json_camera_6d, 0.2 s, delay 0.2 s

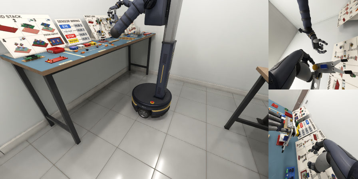R -289 -932 1432, -24 86 44, -86 1 -51, 34, tips 15 23 124, 23 71 125, 6 71 125, -10 40 66, -21 39 60. L -276 -824 1311, -88 -26 40, -34 93 -14, 13, tips 15 -27 124, 15 -66 125, 6 -44 70, -10 -40 63, -21 -39 57. Base. Camera 1127, 2 -83 -55
{"right": {"position": [-0.289, -0.932, 1.432], "rotation": [0.443, 0.503, -0.742, -0.863, 0.014, -0.506], "gripper": 0.034, "thumb": [0.015, 0.023, 0.124], "index": [0.023, 0.071, 0.125], "middle": [0.006, 0.071, 0.125], "ring": [-0.010, 0.040, 0.066], "little": [-0.021, 0.039, 0.060]}, "left": {"position": [-0.276, -0.824, 1.311], "rotation": [0.331, 0.258, 0.908, -0.339, 0.930, -0.141], "gripper": 0.013, "thumb": [0.015, -0.027, 0.124], "index": [0.015, -0.066, 0.125], "middle": [0.006, -0.044, 0.070], "ring": [-0.010, -0.040, 0.063], "little": [-0.021, -0.039, 0.057]}, "base": [0.000, 0.000, 0.000]}

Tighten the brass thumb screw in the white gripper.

{"right": {"position": [-0.288, -0.932, 1.433], "rotation": [0.443, 0.503, -0.742, -0.863, 0.014, -0.505], "gripper": 0.034, "thumb": [0.015, 0.023, 0.124], "index": [0.023, 0.070, 0.125], "middle": [0.006, 0.071, 0.125], "ring": [-0.010, 0.040, 0.066], "little": [-0.021, 0.039, 0.060]}, "left": {"position": [-0.275, -0.824, 1.311], "rotation": [0.442, -0.148, 0.885, -0.182, 0.951, 0.250], "gripper": 0.000, "thumb": [0.016, -0.041, 0.122], "index": [0.017, -0.054, 0.123], "middle": [0.006, -0.043, 0.071], "ring": [-0.010, -0.040, 0.063], "little": [-0.021, -0.040, 0.058]}, "base": [0.000, 0.000, 0.000]}
